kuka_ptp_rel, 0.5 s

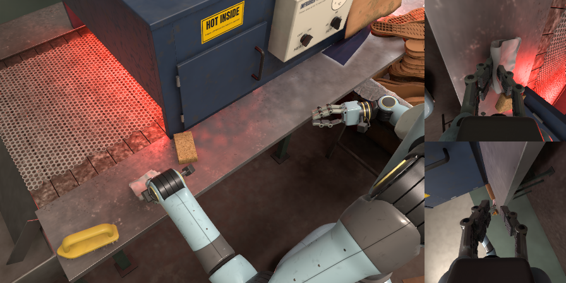R joints -14 9 104 84 -50 24, 415 -114 46, 60 77 -23, -37 0 -93, 20. L joints 8 39 92 38 -66 90, 523 466 38, 52 0 -86, 86 -3 52, 3. Torso joints 439. Camera 38 615 934, 47 -36 -81, -61 -79 0

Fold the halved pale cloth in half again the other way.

L: PTP_REL {A1 -9.03, A2 3.42, A3 4.00, A4 1.23, A5 11.89, A6 3.52}
L: GRIP(5.7)
